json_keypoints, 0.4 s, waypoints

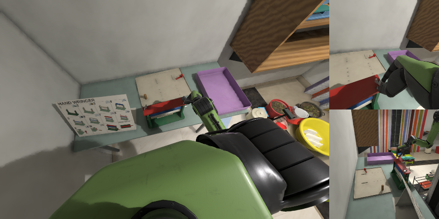R 401 -254 234, 26 25 -93, 70 -71 1, 4, tips 17 33 124, 16 59 125, 7 45 63, -10 43 56. Base. Camera 104 -18 828, 42 -13 -90, -29 -96 0
{"arm": {"points": [369.3, -284.2, 345.6, 392.4, -245.7, 233.7, 409.1, -262.6, 233.8], "thumb": [16.6, 33.0, 124.2], "index": [15.8, 58.5, 125.2], "middle": [6.6, 45.0, 63.3], "ring": [-10.1, 43.1, 56.4]}, "base": [0.0, 0.0, 0.000]}

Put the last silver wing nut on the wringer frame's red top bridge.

{"arm": {"points": [372.9, -284.5, 344.2, 396.7, -247.1, 232.2, 410.8, -261.4, 232.2], "thumb": [17.5, 40.4, 122.3], "index": [17.0, 51.5, 122.4], "middle": [6.6, 45.1, 63.6], "ring": [-10.1, 43.1, 56.5]}, "base": [-0.3, 0.0, -0.008]}
